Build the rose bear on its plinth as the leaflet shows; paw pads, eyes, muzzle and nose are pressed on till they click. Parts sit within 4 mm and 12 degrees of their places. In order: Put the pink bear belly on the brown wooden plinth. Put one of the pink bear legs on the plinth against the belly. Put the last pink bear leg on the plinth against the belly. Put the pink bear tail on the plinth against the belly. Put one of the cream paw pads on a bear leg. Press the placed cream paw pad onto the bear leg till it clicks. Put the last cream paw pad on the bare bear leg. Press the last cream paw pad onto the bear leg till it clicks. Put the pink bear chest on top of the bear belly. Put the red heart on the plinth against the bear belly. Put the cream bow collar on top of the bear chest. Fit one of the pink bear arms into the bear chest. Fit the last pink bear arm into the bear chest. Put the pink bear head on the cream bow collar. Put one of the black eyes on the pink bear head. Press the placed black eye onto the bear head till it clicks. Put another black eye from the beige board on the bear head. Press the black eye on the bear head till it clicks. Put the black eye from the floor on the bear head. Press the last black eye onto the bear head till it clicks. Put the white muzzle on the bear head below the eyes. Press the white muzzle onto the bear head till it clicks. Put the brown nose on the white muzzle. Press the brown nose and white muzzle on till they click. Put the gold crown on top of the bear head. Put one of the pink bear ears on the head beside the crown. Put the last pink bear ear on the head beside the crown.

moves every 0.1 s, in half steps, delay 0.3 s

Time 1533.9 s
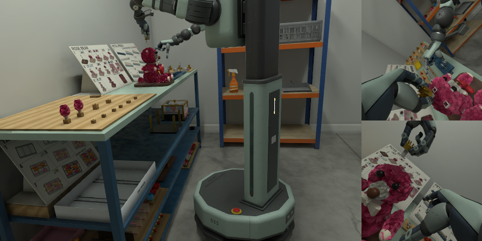C516 R466517695451586489414454521061t512490603i513589604m506536562r492534555e576457690 L451491669501600501486501401017t512477604i520448606m506447605r492464547e463447581

L499514496
hold
hold
hold
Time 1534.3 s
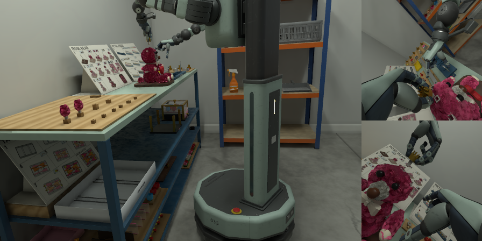C516 R466517695451586489414454521061t512490603i513589604m506536562r492534555e576457690 L452494674500600501486501401017t513477604i520448606m505447605r492464547e466449586

hold
hold
L500500492
hold
hold
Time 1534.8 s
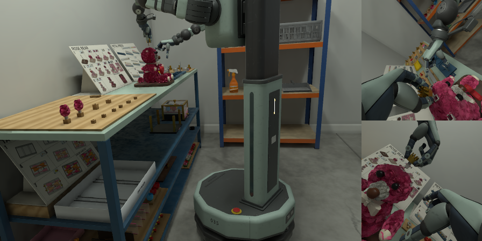C516 R466517695451586489414454521061t512490603i513589604m506536562r492534555e576457690 L452495674500600502487502401017t513477604i520448606m505447605r492464547e466449586

hold
L501502494
L501504494
L501506496
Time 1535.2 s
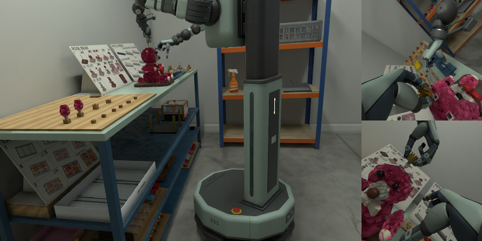C516 R466517695451586489414454521061t512490603i513589604m506536562r492534555e576457690 L452495673500600502487502401017t513477604i520448606m505447605r492464547e465449585

L501506496
L501506494
L501504494
L501502496
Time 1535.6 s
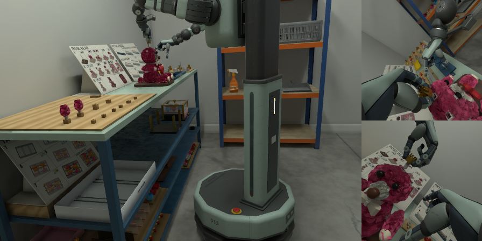C516 R466517695451586489414454521061t512490603i513589604m506536562r492534555e576457690 L452496673500600502487502401017t513477604i520448606m505447605r492464547e465450585

hold
hold
hold
L503500495
L503502495
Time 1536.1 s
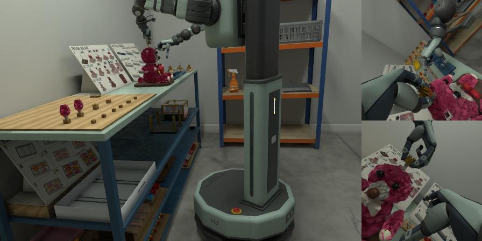C516 R466517695451586489414454521061t512490603i513589604m506536562r492534555e576457690 L452497673500600502487502401017t513477604i520448606m505447605r492464547e464450585

L501502496
L502502498
L502504498
L501504496
L501504494
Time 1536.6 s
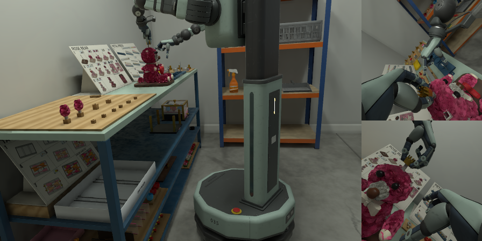C516 R466517695451586489414454521061t512490603i513589604m506536562r492534555e576457690 L452498673500600502487502401017t513477604i520448606m505447605r492464547e464451584

Lt502480494
L503502495
hold
hold
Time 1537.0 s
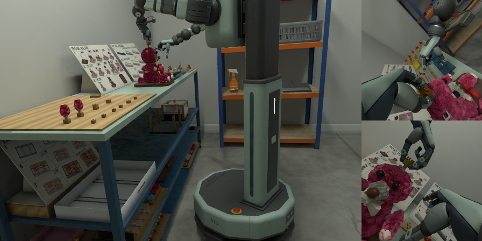C516 R466517695451586489414454521061t512490603i513589604m506536562r492534555e576457690 L452499673500600502487502401017t513477604i520448606m505447605r492464547e463451584

hold
L501500496
L502504498
L502506498
L502504498
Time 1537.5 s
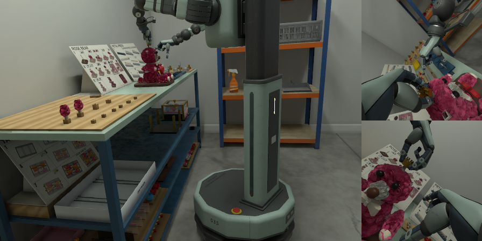C516 R466517695451586489414454521061t512490603i513589604m506536562r492534555e576457690 L452499673500600502487502401017t512477605i520448606m505447605r492464547e463452584

L502504498
L501506496
L501506496
L501504496
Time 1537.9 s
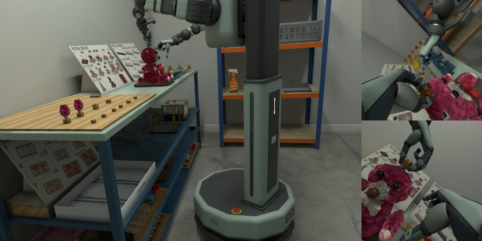C516 R466517695451586489414454521061t512490603i513589604m506536562r492534555e576457690 L452500673500600502487502401017t512477605i520448606m505447605r492464547e463452584

L501502496
L501502496
hold
hold
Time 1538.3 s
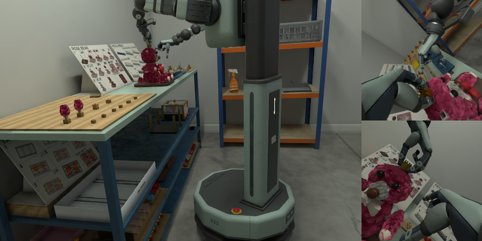C516 R466517695451586489414454521061t512490603i513589604m506536562r492534555e576457690 L452502673500600502487502401017t512477605i520448606m505447605r492464547e463453584

Lt501490497i499506498m500505498
Lt500501500i500501500m500501500
L501504496i500499500m500499500
hold
Lt500500499i500498500m500499500
Lt500501500m500499500
R502498498 Lt500505500i500495500m500495500
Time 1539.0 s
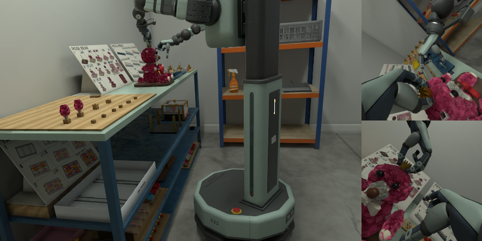C516 R466517695451586489414454521061t512490603i513589604m506536562r492534555e576457690 L452502673500600502487502401020t512480605i520447606m505447605r492464547e463453584

Lt500507500i500491499m500491499r500501504
Lt500509500i500488500m500489500r500502505
Lt500506500i500491500r500502506
Lt500503500r500501505
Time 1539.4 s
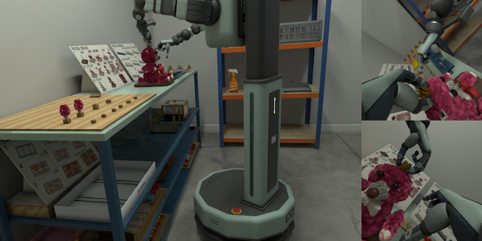C516 R466517695451586489414454521061t512490603i513589604m506536562r492534555e576457690 L452502673500600502487502401023t512481604i520445606m505444605r492464547e463453584

hold
L503498497
hold
hold
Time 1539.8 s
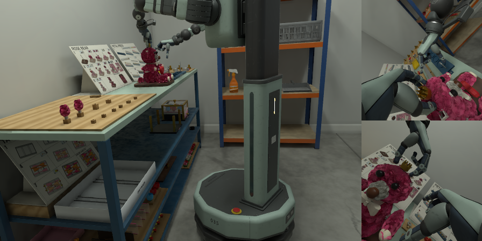C516 R466517695451586489414454521061t512490603i513589604m506536562r492534555e576457690 L452502673500600502487502401042t512488604i520434606m505434605r492466553e463453584

Lt500499500
L501498496
hold
L503496495e506506509
L503494495
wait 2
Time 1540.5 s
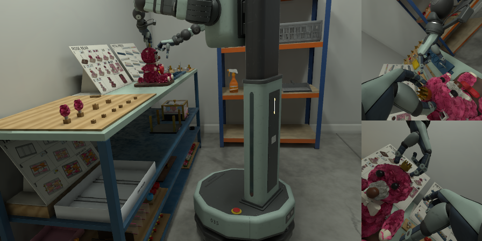C516 R466517695451586489414454521061t512490603i513589604m506536562r492534555e576457690 L452502673500600502487502401042t512488604i520433606m505434605r492466555e463453584

L501498496
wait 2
L503486495t500502500i500498500m500498500
L503472493
L500462490
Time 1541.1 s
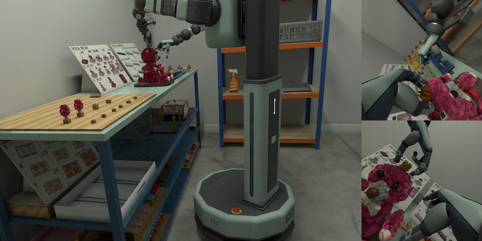C516 R466517695451586489414454521061t512490603i513589604m506536562r492534555e576458690 L452501673500600502487502401042t512488604i520433606m505434605r492466555e463454584

L498460480500498500500
L490468455500492500500
L482480428502488498500
L476488411502486498500
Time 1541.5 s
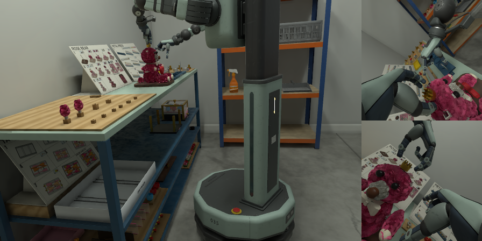C516 R466517695451586489414454521061t512490603i513589604m506536562r492534555e576458690 L452496672500600502487502401045t512489604i520432606m505432605r492466555e464450584

L475494405502484498500e454520414
L475500405502482498500
L476508407501480496500
L477512407501478496500
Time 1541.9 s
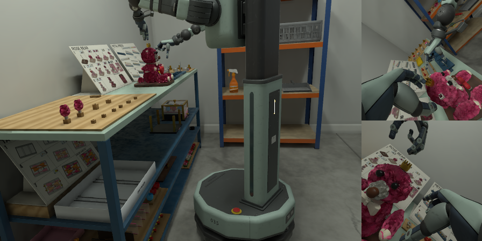C516 R466517695451586489414454521061t512490603i513589604m506536562r492534555e576458690 L448491659501600502495502400045t512489604i520432606m505432605r492466555e456449569

L477514405501478496500
L477514407501478496500
L478514409502478498500e498528416
L480514408503478497500
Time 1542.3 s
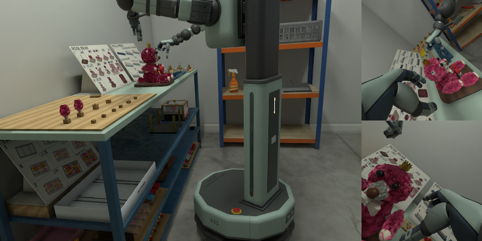C516 R466517695451586489414454521061t512490603i513589604m506536562r492534555e576458690 L443493638503600504511504401045t512489604i520432606m505432605r492466555e449454548

L479512406503478495500
L479510404501476496500
L477512405501476496500
L476516407501478496500
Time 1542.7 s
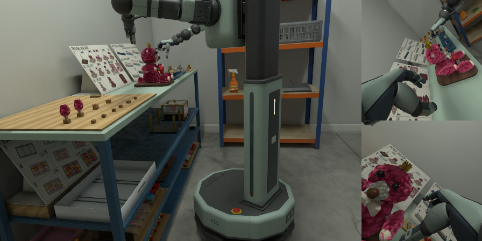C516 R466517695451586489414454521061t512490603i513589604m506536562r492534555e576458690 L438496618504600507528506404045t512489604i520432606m505432605r492466555e449460527

L476518411501478496500
L476516411502476498500
L476514409502476498500
L478514409501478496500
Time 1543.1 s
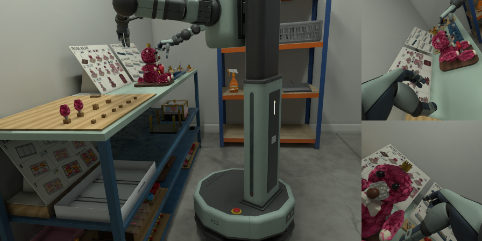C516 R466517695451586489414454521061t512490603i513589604m506536562r492534555e576458690 L433499597506599510545506411045t512489604i520432606m505432605r492466555e455464508

L478516409501478496500
L478514409502478498500
L478514409502476498500e549510452
L476516407502476498500e548508459
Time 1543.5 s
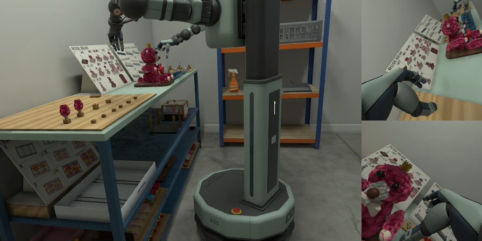C516 R466517695451586489414454521061t512490603i513589604m506536562r492534555e576458690 L427503577507599512560506420045t512489604i520432606m505432605r492466555e465468493

L476520409502478498500e545506463
Re500510502 L478526411502480498500e545508470
L480530410502480498500e545508472
L483532412502480498500
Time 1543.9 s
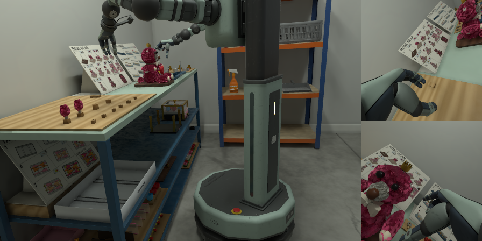C516 R466517695451586489414454521061t512490603i513589604m506536562r492534555e576457690 L422507556507599515574505433045t512489604i520432606m505432605r492466555e476471482

L482530416502480498500
L479532414502480498500
L479532413502480498500
L481532412502480498500
